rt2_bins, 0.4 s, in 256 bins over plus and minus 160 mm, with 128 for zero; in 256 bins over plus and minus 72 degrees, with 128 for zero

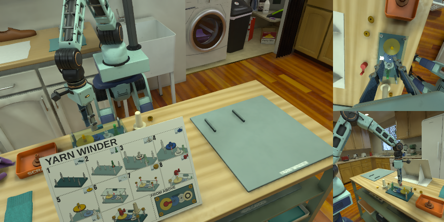R 463 -218 129, 0 0 -100, -90 -43 0, 31. Base. Camera 1270 -192 740, -74 28 -61, 39 92 -6

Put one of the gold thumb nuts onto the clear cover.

0 186 88 121 128 128 205 177 128 128 128
